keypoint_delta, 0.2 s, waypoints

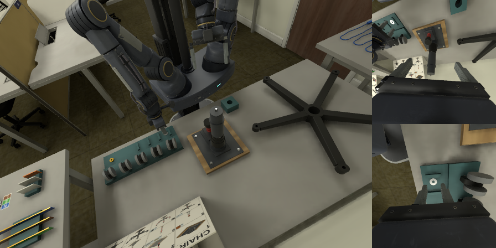R -245 688 481, 0 100 0, 41 0 -91, 34. L 21 412 575, 1 85 -53, 100 0 3, 110. Base. Camera 1426, -15 80 58, 98 18 0

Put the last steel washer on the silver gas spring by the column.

R500511501500500499500500499 L500500500496500500505500500 B500500500
